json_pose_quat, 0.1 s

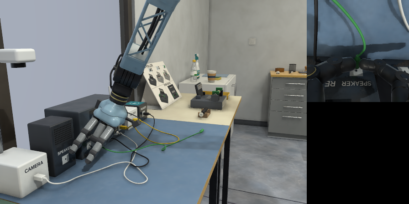R 887 -165 42, 41 -1 -91, 19 98 7, 4, tips 0 -16 158, 30 119 162, 0 12 160, -30 119 162. Camera 603 678 382, 11 -97 -21, -99 -11 -1
{"arm": {"position": [0.887, -0.165, 0.042], "rotation": [0.210, 0.101, 0.972, 0.015], "gripper": 0.004, "thumb": [0.000, -0.016, 0.158], "index": [0.030, 0.119, 0.162], "middle": [0.000, 0.012, 0.160], "ring": [-0.030, 0.119, 0.162]}}

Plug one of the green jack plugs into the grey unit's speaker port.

{"arm": {"position": [0.888, -0.166, 0.042], "gripper": 0.000, "thumb": [0.000, -0.006, 0.152], "index": [0.030, 0.119, 0.161], "middle": [0.000, -0.002, 0.152], "ring": [-0.030, 0.119, 0.161]}}
